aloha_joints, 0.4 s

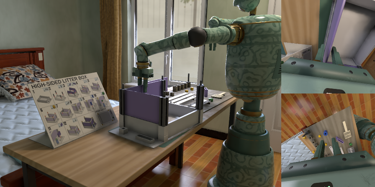R joints 112 46 -97 98 -115 114 -75, 481 -234 1133, 0 0 -100, -100 0 0, 24. L joints 98 100 -107 83 118 -89 -72, 285 666 960, 0 0 -100, -99 -16 0, 24. Torso joints 373. Base. Camera -746 1544 1265, 75 -62 -23, -64 -77 0
[1.704, 1.741, -1.876, 1.440, 2.054, -1.556, -1.254, 0.22, 1.960, 0.798, -1.695, 1.719, -2.008, 1.990, -1.309, 0.22, 0.373, 0.000, 0.000, 0.000]

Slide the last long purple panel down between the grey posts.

[1.712, 1.762, -1.799, 1.460, 2.081, -1.665, -1.207, 0.22, 1.960, 0.799, -1.695, 1.720, -2.008, 1.990, -1.309, 0.22, 0.373, 0.000, 0.000, 0.000]
